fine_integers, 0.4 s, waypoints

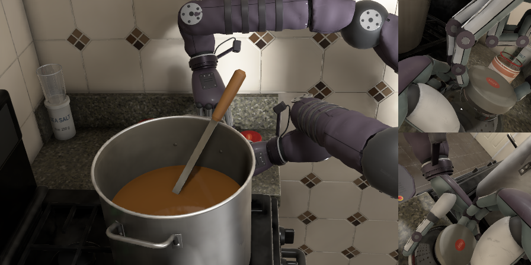R 660 -261 1024, 0 0 -100, -34 94 0, 60, tips 15 4 140, 24 79 141, 6 79 140, -9 36 57, -23 35 52. L 660 -259 959, 56 -66 -50, -76 -65 0, 102, tips 16 19 139, 21 -97 141, 3 -99 140, -13 -94 136, -27 -92 121. Camera 581 674 1668, 11 -82 -57, -99 -10 -5
65991,-26057,102433,-5456,30912,6,6001,1506,366,13973,2366,7865,14054,635,7868,14038,-886,3636,5735,-2298,3462,5247,65951,-25919,95871,21838,-10090,12666,10229,1569,1886,13924,2142,-9743,14082,348,-9942,14048,-1264,-9447,13576,-2725,-9239,12097

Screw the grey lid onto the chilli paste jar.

66021,-26076,101232,-5447,30919,6,4552,1596,1755,13921,2267,7010,13939,628,6985,13849,-885,3583,5739,-2301,3466,5243,66004,-25931,95821,21839,-10075,12663,8775,1505,-2364,14429,2010,-6913,13883,381,-8129,13930,-1240,-8906,13564,-2731,-9243,12094
